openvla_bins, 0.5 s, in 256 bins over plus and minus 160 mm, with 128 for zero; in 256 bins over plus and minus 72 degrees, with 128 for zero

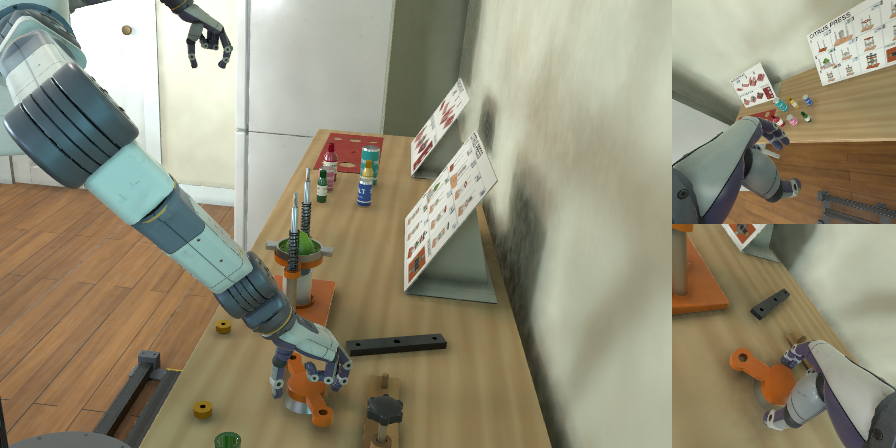R -45 248 996, -7 92 38, 93 -8 36, 76, tips 15 1 125, 24 93 126, 6 92 125, -10 40 66, -22 39 60. L -309 -392 1573, -6 92 38, -90 11 -42, 52, tips 15 -13 124, 24 -80 125, 7 -80 125, -10 -40 66, -21 -39 60. Base. Camera 636, 7 -92 -38

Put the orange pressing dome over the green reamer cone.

128 128 128 128 128 128 163 128 134 128 128 122 128 128 121 128 128 128 128 128 128 128 128 128 128 128 128 128 140 128 128 128 128 128 128 128 128 128 128 128 128 128 128 128 128 128 128
